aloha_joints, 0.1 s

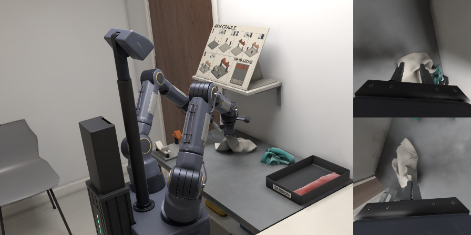R joints -47 52 -20 80 14 32 66, 544 149 116, 33 38 -86, -59 -63 -50, 2. L joints 14 35 -16 88 44 43 -12, 582 326 67, 48 -43 -77, 57 -51 64, 40. Torso joints 430. Base. Camera -540 -1269 913, 46 82 -35, 85 -52 -11
[0.251, 0.618, -0.271, 1.531, 0.772, 0.746, -0.209, 0.36, -0.825, 0.913, -0.352, 1.398, 0.243, 0.558, 1.151, 0.02, 0.430, 0.000, 0.000, 0.000]

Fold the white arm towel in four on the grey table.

[0.251, 0.618, -0.271, 1.530, 0.772, 0.746, -0.209, 0.36, -0.851, 0.918, -0.382, 1.393, 0.248, 0.586, 1.208, 0.03, 0.430, 0.000, 0.000, 0.000]
